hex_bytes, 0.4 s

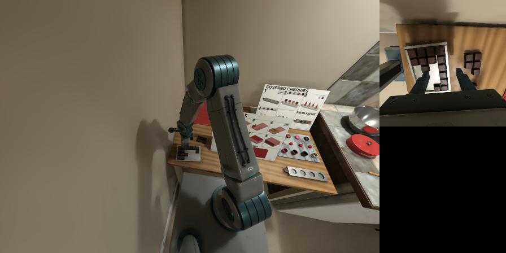R -22 745 399, 0 100 0, 6 0 100, 61. Base. Head 8 54. Camera 816, 0 81 59, 100 0 0

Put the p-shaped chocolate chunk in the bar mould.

82CB22881800800800609800800800800800
